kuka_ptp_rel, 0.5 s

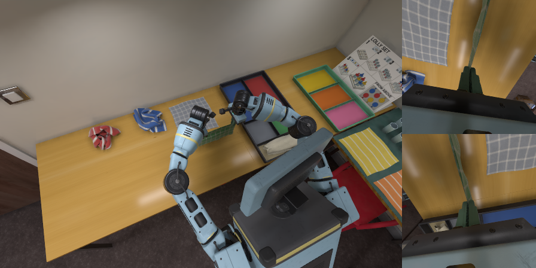R joints 141 13 -95 62 -74 97 -42, 621 -89 957, -1 1 -100, 100 1 -1, 3. L joints 142 18 -96 65 -74 97 -43, 621 124 957, -1 0 -100, -100 0 1, 2. Torso joints 292. Base. Camera 172 353 1943, 41 -22 -89, -41 -91 4

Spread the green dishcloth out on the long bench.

R: GRIP(1.7)
L: GRIP(2.2)
